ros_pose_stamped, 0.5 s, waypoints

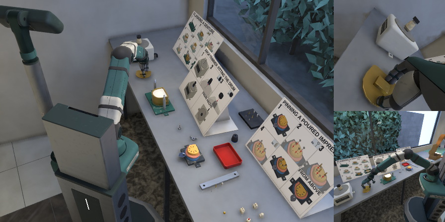R 755 176 826, 4 -5 -100, 95 30 2, 42, tips 15 18 124, 20 74 126, 4 75 125. Base. Camera -711 -591 1940, 70 29 -66, 39 -92 0
pose: {position: {x: 0.7549, y: 0.1756, z: 0.8262}, orientation: {x: 0.589, y: 0.807, z: -0.010, w: 0.031}}
gripper: {position: 0.0416}
thumb: {thumb_x: 0.0150, thumb_y: 0.0179, thumb_z: 0.1244}
index: {index_x: 0.0204, index_y: 0.0736, index_z: 0.1256}
middle: {middle_x: 0.0042, middle_y: 0.0754, middle_z: 0.1254}
base: {forward: 0.0000, left: 0.0000, turn_left: 0.000}

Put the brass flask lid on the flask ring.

pose: {position: {x: 0.7532, y: 0.1872, z: 0.8270}, orientation: {x: 0.583, y: 0.812, z: -0.008, w: 0.033}}
gripper: {position: 0.0378}
thumb: {thumb_x: 0.0155, thumb_y: 0.0206, thumb_z: 0.1238}
index: {index_x: 0.0216, index_y: 0.0731, index_z: 0.1251}
middle: {middle_x: 0.0042, middle_y: 0.0735, middle_z: 0.1251}
